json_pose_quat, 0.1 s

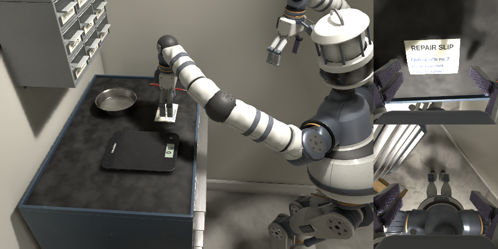R 279 36 185, 0 0 -100, 0 -100 0, 120. L 491 383 32, 0 1 -100, 66 -75 -1, 118. Camera -225 930 685, 58 -51 -64, -66 -75 0
{"right": {"position": [0.279, 0.036, 0.185], "rotation": [0.000, 1.000, 0.000, 0.000], "gripper": 0.120}, "left": {"position": [0.491, 0.383, 0.032], "rotation": [0.005, -0.935, -0.354, -0.001], "gripper": 0.118}}

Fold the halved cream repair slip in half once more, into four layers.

{"left": {"position": [0.492, 0.385, 0.031], "rotation": [0.000, -0.930, -0.368, -0.001]}}
